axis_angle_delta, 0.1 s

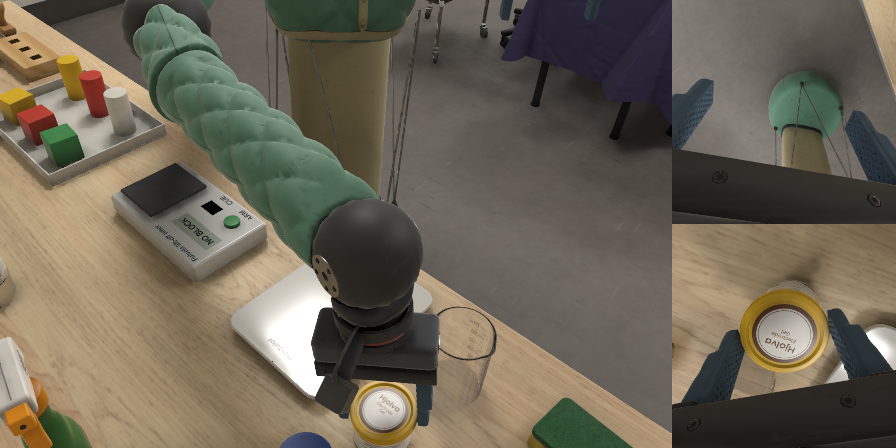R 1068 43 63, 7 11 -99, -17 -98 -12, 70. L 571 294 274, 0 0 -100, 0 -100 0, 110. Camera 1390 -5 601, -75 0 -67, 0 100 0

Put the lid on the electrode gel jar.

right position: -0.1 0.2 -0.4; rotation: -0.99 -0.12 0.00 6.9; gripper: 6.0
left position: 0.0 0.0 0.0; rotation: 0.75 -0.67 0.04 0.1
